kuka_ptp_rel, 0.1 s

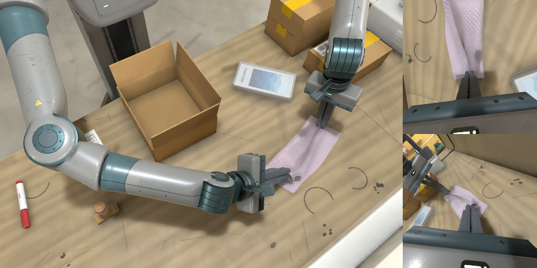R joints 75 18 -86 63 124 -44 -16, 756 87 49, 9 82 -57, 66 -48 -58, 2. L joints 100 39 -119 90 -90 65 -22, 698 295 28, 14 5 -99, -94 -30 -15, 2. Torso joints 664. Camera 885 -258 809, -40 27 -88, 57 82 -1

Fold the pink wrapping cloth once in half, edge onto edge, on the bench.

R: PTP_REL {A1 -0.02, A2 -0.45, A3 0.26, A4 -0.92, A5 0.14, A6 -0.44, A7 -0.40}
R: GRIP(0.0)
L: PTP_REL {A1 0.48, A2 0.72, A3 -0.70, A4 3.03, A5 -6.01, A6 -0.97, A7 4.50}
L: GRIP(0.0)
